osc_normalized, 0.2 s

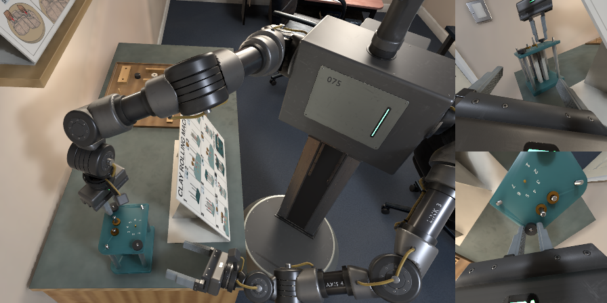R 606 -402 174, 0 0 -100, 100 7 0, 24. L 600 -182 121, 29 -96 0, -83 -25 -50, 110. Base. Camera 808 41 920, -56 -31 -77, -56 83 7

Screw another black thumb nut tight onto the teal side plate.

[0.000, 0.000, 0.000, -0.002, 0.006, -0.625, 0.99, 0.000, 0.000, 0.000, 0.000, 0.000, 0.000, -1.00, 0.000, 0.000, 0.000]
